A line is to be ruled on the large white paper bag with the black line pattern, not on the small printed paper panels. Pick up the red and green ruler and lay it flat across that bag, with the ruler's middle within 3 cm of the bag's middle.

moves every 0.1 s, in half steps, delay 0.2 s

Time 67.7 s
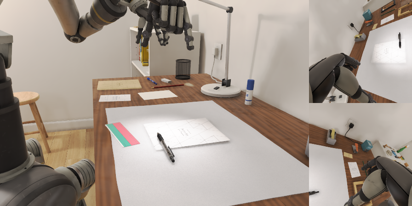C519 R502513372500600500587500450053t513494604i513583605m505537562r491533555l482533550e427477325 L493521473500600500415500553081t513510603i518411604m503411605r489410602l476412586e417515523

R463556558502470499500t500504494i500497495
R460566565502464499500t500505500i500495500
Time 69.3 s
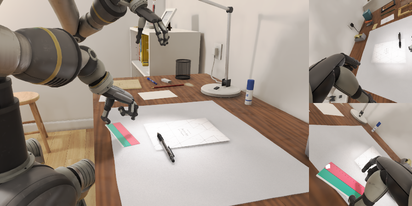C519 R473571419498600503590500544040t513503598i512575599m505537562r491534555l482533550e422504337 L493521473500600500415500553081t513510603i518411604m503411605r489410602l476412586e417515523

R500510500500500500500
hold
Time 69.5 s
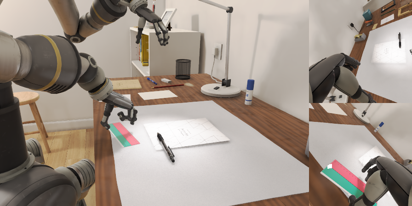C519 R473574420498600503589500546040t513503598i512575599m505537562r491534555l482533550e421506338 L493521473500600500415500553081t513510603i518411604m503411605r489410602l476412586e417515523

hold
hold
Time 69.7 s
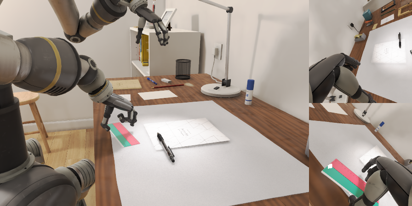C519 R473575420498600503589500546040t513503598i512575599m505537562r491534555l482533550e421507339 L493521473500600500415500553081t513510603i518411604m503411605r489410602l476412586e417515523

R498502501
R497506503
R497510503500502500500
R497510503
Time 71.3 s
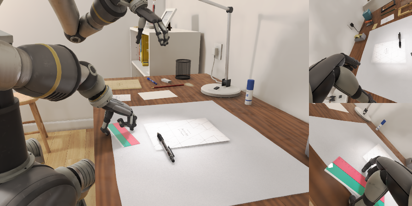C519 R472579420498600503589500545040t513503598i513575598m505537562r491534555l482533550e420509340 L493521473500600500415500553081t513510603i518411604m503411605r489410602l476412586e417515523

R500502500t500503497i500497497
R500506500t500505494i500495494
R500510500i500495494
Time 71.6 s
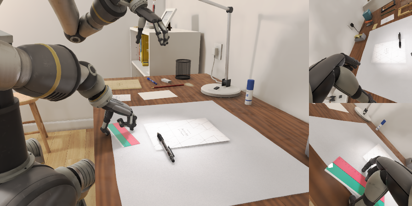C519 R472579420498600503589500545040t513503598i513576598m505537562r491534555l482533550e420509340 L493521473500600500415500553081t513510603i518411604m503411605r489410602l476412586e417515523

R500512500t500504496i500496496
R500510500t500505498i500495499
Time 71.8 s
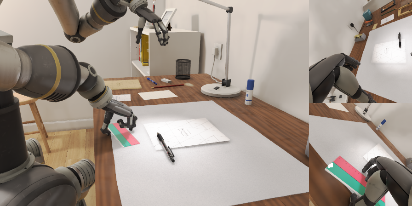C519 R472580420498600503589500545035t513507594i513571594m505537562r491534555l482533550e420510341 L493521473500600500415500553081t513510603i518411604m503411605r489410602l476412586e417515523

R500508500
Rt501504499i501495500
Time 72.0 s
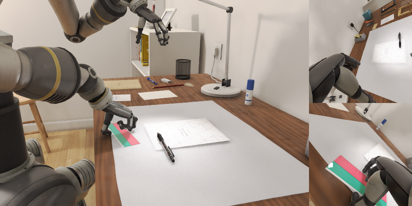C519 R472581421499600503589500545032t513509591i513570592m505537562r491534555l482533550e420510341 L493521473500600500415500553081t513510603i518411604m503411605r489410602l476412586e417515523

Rt501505500i501495500
Rt500503500i500497500
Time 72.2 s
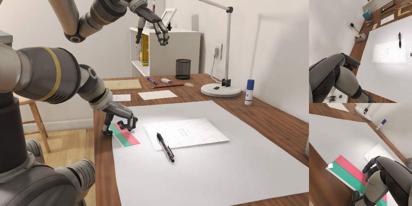C519 R472581421499600503589500545029t513511591i513568591m505537562r491534555l482533550e420510341 L493521473500600500415500553081t513510603i518411604m503411605r489410602l476412586e417515523

Rt500505499i500495499m500500497r500500498l500500498
hold
Rr500500497l501500498
Rm500500497l501500498
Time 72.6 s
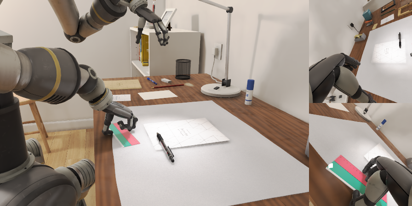C519 R472581421499600503589499545028t513512591i513568591m505537562r491534555l482533550e420510341 L493521473500600500415500553081t513510603i518411604m503411605r489410602l476412586e417515523

R500498500500500500500
R499494498m500500497r500500498l500500498
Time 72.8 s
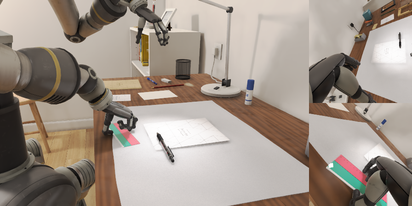C519 R472581421499600503589500545027t513513590i513569591m505537560r492534553l482533548e420510341 L493521473500600500415500553081t513510603i518411604m503411605r489410602l476412586e417515523

R504488499500502500500
R508474499m500500497r500500498l500500498
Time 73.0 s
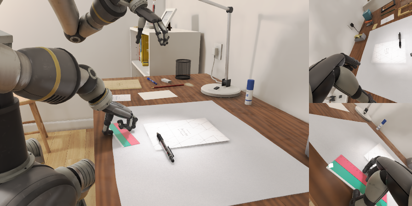C519 R472581421499600503589500545027t513513590i513569591m505537558r492534552l482533547e420510341 L493521473500600500415500553081t513510603i518411604m503411605r489410602l476412586e417515523

R509468501500504500500
R504480501
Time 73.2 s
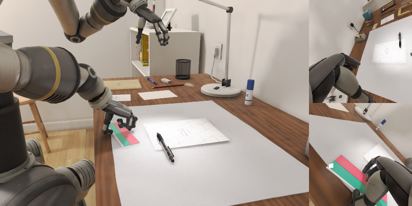C519 R472580420499600503590500544027t513513591i513569591m505537557r492534551l482533546e420510341 L493521473500600500415500553081t513510603i518411604m503411605r489410602l476412586e417515523

Rm500501499r500501499l500501499
hold
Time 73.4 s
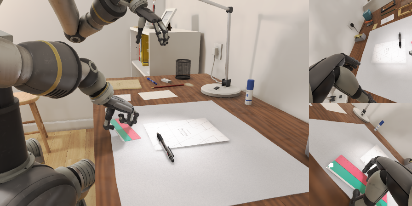C519 R473576421499600503590499543027t513513591i513569591m505537555r492534550l482533545e421508340 L493521473500600500415500553081t513510603i518411604m503411605r489410602l476412586e417515523

hold
R509490501
R520480501500502500500r500501499
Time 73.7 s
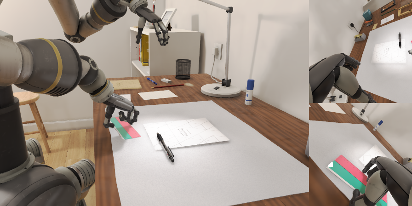C519 R473576421499600503590500543028t513513591i513569591m505538554r492534549l482534544e421508340 L493521473500600500415500553081t513510603i518411604m503411605r489410602l476412586e417515523

R536472500500506500500
R549470501501508502500
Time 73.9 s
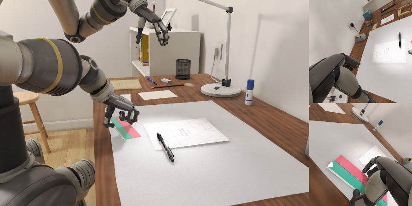C519 R474575421499600503590500543028t513513591i513569591m505538554r492534549l482534544e421508340 L493521473500600500415500553081t513510603i518411604m503411605r489410602l476412586e417515523

R569472503500510500500
R585476506500510500500
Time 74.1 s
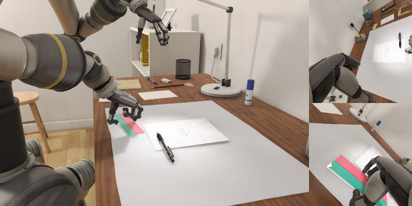C519 R477572421499600503591500541028t513513591i513569591m505538554r492535549l482534544e423506341 L493521473500600500415500553081t513510603i518411604m503411605r489410602l476412586e417515523

R598484506498512501500
R604494505500512500500e527504565
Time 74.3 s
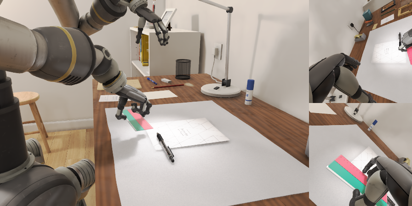C519 R484569421499600504593500538028t513513591i513569591m505538554r492535549l482534544e427503343 L493521473500600500415500553081t513510603i518411604m503411605r489410602l476412586e417515523

R600506507500512500500e510530577
R586522503500512500500e512524581
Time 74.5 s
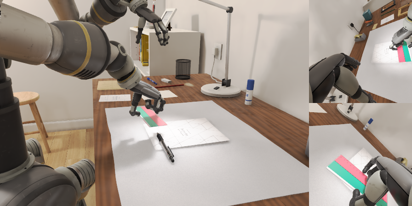C519 R494567422498600503594501534028t513513591i513569591m505538554r492535549l482534544e431501348 L493521473500600500415500553081t513510603i518411604m503411605r489410602l476412586e417515523

R566532502499510498500e514508574
R549538501499508498500e512504564
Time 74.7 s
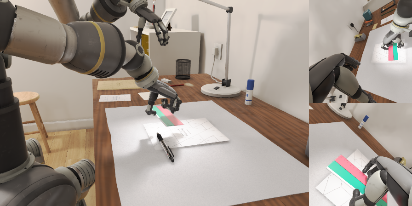C519 R505567422498600503596501530028t513513591i513569591m505538554r492535549l482534544e433503356 L493521473500600500415500553081t513510603i518411604m503411605r489410602l476412586e417515523

R526536501e505506545
R511528500499504498500e499506528
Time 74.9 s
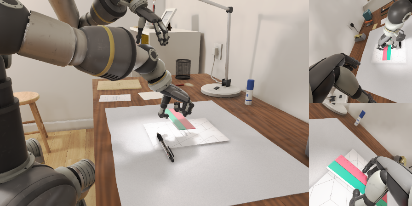C519 R513570422498600503597501526028t513513591i513569591m505538554r492535549l482534544e434504364 L493521473500600500415500553081t513510603i518411604m503411605r489410602l476412586e417515523

R502514499e498504511
Re499502503
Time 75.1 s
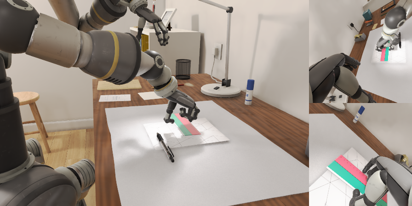C519 R516575423498600503597501524028t513513591i513569591m505538554r492535549l482534544e435505370 L493521473500600500415500553081t513510603i518411604m503411605r489410602l476412586e417515523

hold
hold
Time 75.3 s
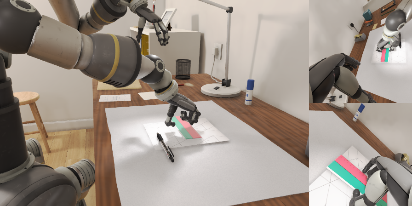C519 R517576423499600503597500523028t513513591i513569591m505538554r492535549l482534544e435505371 L493521473500600500415500553081t513510603i518411604m503411605r489410602l476412586e417515523

hold
R501504497
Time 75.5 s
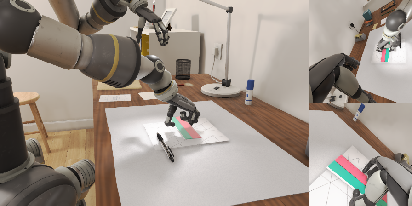C519 R517576423499600503597500523028t513513591i513569591m505538554r492535549l482534544e435505371 L493521473500600500415500553081t513510603i518411604m503411605r489410602l476412586e417515523

R503510497
R501512497
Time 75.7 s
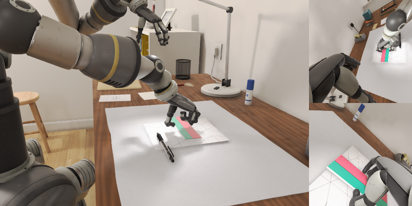C519 R517576423499600503597500523028t513513591i513569591m505538554r492535549l482534544e435505371 L493521473500600500415500553081t513510603i518411604m503411605r489410602l476412586e417515523

R501510497
R501510497
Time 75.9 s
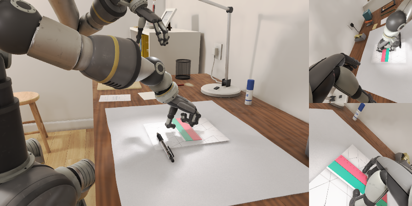C519 R517578422499600503597500523028t513513591i513569591m505538554r492535549l482534544e435505372 L493521473500600500415500553081t513510603i518411604m503411605r489410602l476412586e417515523

R502510499
R500512500
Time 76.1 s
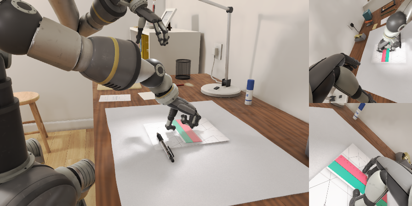C519 R517579422499600503597500523028t513513591i513569591m505538554r492535549l482534544e435506372 L493521473500600500415500553081t513510603i518411604m503411605r489410602l476412586e417515523

R500512500
R500512500
